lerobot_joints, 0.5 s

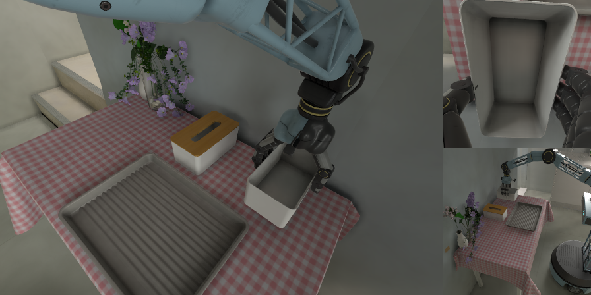R joints 18 66 10 50 -9 64 -99, 943 -215 147, 1 1 -100, 1 100 1, 120, tips 0 -75 176, 30 68 178, 0 67 178, -30 67 178. Torso joints 529. Camera 545 -284 550, 59 42 -69, 62 -78 6
{"j1.pos": 18.0, "j2.pos": 66.0, "j3.pos": 10.0, "j4.pos": 50.1, "j5.pos": -9.4, "j6.pos": 63.9, "j7.pos": -99.5, "grip.pos": 79, "thumb_x.pos": 0.0, "thumb_y.pos": -75.4, "thumb_z.pos": 175.8, "index_x.pos": 30.3, "index_y.pos": 67.6, "index_z.pos": 178.0, "middle_x.pos": 0.0, "middle_y.pos": 67.5, "middle_z.pos": 177.9, "ring_x.pos": -30.3, "ring_y.pos": 67.4, "ring_z.pos": 177.8, "t1.pos": 529.5}

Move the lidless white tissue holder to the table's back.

{"j1.pos": 15.9, "j2.pos": 72.6, "j3.pos": 9.8, "j4.pos": 42.5, "j5.pos": -9.7, "j6.pos": 64.4, "j7.pos": -98.6, "grip.pos": 69, "thumb_x.pos": 0.0, "thumb_y.pos": -59.7, "thumb_z.pos": 177.4, "index_x.pos": 30.3, "index_y.pos": 58.6, "index_z.pos": 179.0, "middle_x.pos": 0.0, "middle_y.pos": 58.6, "middle_z.pos": 178.4, "ring_x.pos": -30.3, "ring_y.pos": 57.4, "ring_z.pos": 178.3, "t1.pos": 529.6}
